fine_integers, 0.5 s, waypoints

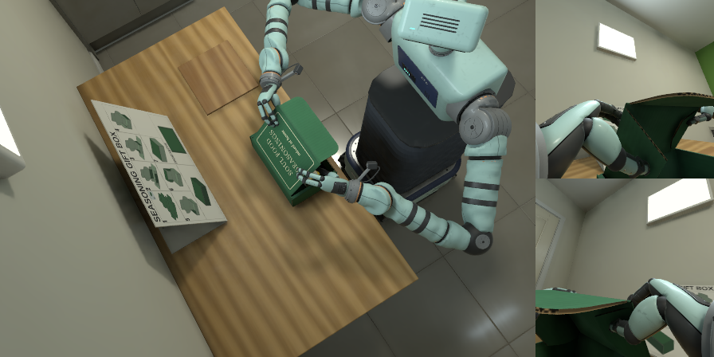R 570 -78 1047, 19 88 -44, 75 16 64, 1, tips 14 23 103, 17 37 104, 4 37 104. L 559 88 1026, 31 -87 -38, -73 4 -68, 64, tips 12 -1 105, 18 -77 105, 4 -77 105. Base. Camera 786 450 2190, -9 -33 -94, -86 50 -9
57013,-7846,104707,-11645,-21462,-14609,129,1398,2281,10343,1742,3667,10355,359,3673,10442,55876,8821,102564,12593,-20890,15947,6390,1199,-69,10451,1753,-7699,10516,385,-7738,10485,0,0,0

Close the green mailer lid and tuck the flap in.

56840,-7746,103707,-11309,-21947,-14825,0,1811,6058,8399,1334,1415,8833,551,2407,9582,53050,13921,105564,12517,-20895,16095,6272,1269,-250,10465,1751,-7717,10514,388,-7754,10486,18,-47,-3
